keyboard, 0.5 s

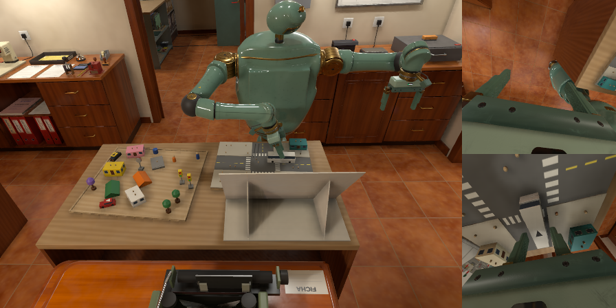R 186 749 984, 38 93 -3, 8 0 100, 44. L 648 570 1023, 0 100 0, -100 0 2, 110. Base. Camera 812, -3 61 79, 100 4 0

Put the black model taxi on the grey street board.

R> a79 r24 w7 e2 j4
